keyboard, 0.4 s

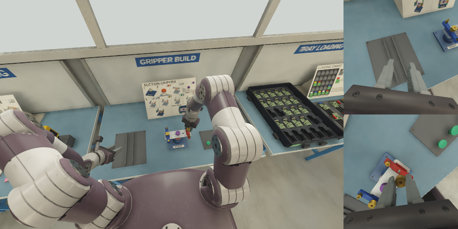R 114 728 437, -1 100 1, 84 1 -54, 24. L -311 692 283, 22 75 62, 94 1 -35, 32. Base. Camera 892, 0 80 60, 100 0 0

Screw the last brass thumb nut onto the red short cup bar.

R> a4 f10 s1 q1 x24
